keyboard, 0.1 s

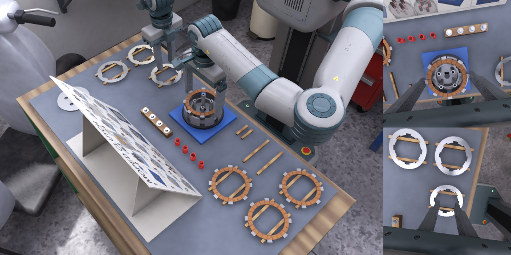R -94 835 891, 0 100 0, 75 0 66, 40. L 31 813 702, 0 100 0, -67 0 75, 121. Camera 909, 0 81 59, 100 1 0

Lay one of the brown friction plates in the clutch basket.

R> d1 L> x1
